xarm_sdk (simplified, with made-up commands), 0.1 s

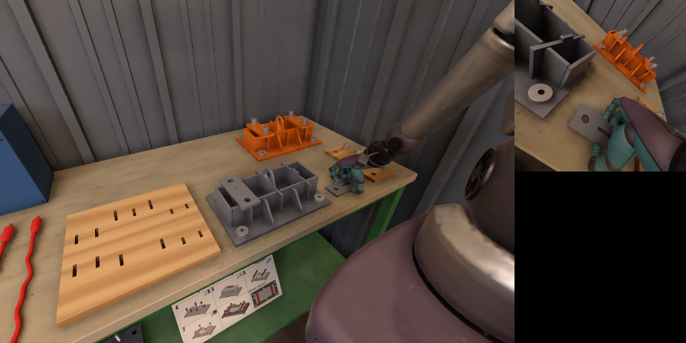R 428 -256 -22, -3 -1 -100, 100 5 -3, 28, tips 15 18 108, 16 77 107, 6 44 67, -10 40 60, -21 40 54. Base. Camera 60 273 434, 71 -42 -56, -50 -87 1
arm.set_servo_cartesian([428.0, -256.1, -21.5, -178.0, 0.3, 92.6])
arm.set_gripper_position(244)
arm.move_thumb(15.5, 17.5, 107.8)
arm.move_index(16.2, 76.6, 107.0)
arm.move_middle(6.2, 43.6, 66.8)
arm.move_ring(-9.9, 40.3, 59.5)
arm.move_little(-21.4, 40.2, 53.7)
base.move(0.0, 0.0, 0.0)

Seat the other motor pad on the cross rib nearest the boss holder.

arm.set_servo_cartesian([426.9, -255.6, -26.2, -177.5, 0.1, 92.4])
arm.set_gripper_position(115)
arm.move_thumb(18.0, 42.2, 98.4)
arm.move_index(20.3, 52.7, 97.4)
arm.move_middle(6.2, 43.6, 64.3)
arm.move_ring(-9.9, 41.4, 57.3)
arm.move_little(-21.4, 41.3, 52.1)
base.move(0.0, -0.1, 0.0)
